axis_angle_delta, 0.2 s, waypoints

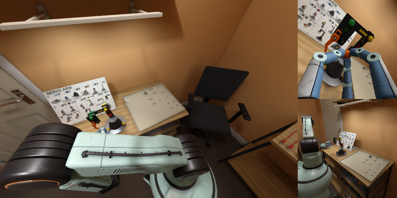R 401 148 987, 91 -41 3, -41 -89 21, 13, tips 0 -14 146, 13 7 147, -13 7 146. Base. Head -48 48. Camera 23 151 1553, 45 -50 -74, -74 -67 0

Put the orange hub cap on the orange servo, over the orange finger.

position: 2.5 2.3 -0.4; rotation: 0.83 -0.19 -0.52 1.2; gripper: 0.0; thumb: 0.0 0.5 -0.2; index: -0.8 -0.4 -0.4; middle: 0.9 -0.4 -0.4
base: 0.0 0.0 0.0
